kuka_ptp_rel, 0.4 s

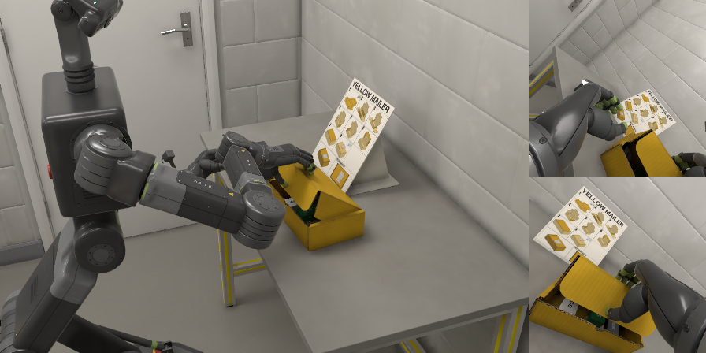R joints 66 21 -87 111 3 -85 84, 500 12 950, 44 5 -90, 89 9 44, 57, tips 14 11 124, 21 82 125, 4 83 125, -12 82 121, -28 81 109. L joints -16 17 -40 122 -90 -69 173, 365 164 947, 98 -19 5, -19 -98 -5, 24, tips 15 -27 125, 21 -67 126, 4 -66 125, -13 -67 121, -27 -68 110. Torso joints 323. Base. Camera 24 -1335 1802, 24 82 -51, 96 -29 -3

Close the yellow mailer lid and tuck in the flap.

R: PTP_REL {A1 -1.63, A2 0.45, A3 -3.24, A4 0.37, A5 -7.72, A6 0.32, A7 3.34}
R: GRIP(40.4)
R: SET_thumb({thumb_x -0.4, thumb_y 2.7, thumb_z 0.2})
R: SET_index({index_x 0.0, index_y -1.3, index_z 0.0})
R: SET_middle({middle_x 0.0, middle_y -2.0, middle_z 0.0})
R: SET_little({little_x -0.1, little_y -2.5, little_z 0.0})
L: PTP_REL {A1 -0.01, A2 0.01, A3 -0.02, A4 -0.14, A5 -0.05, A6 -0.02, A7 0.15}
L: GRIP(24.2)
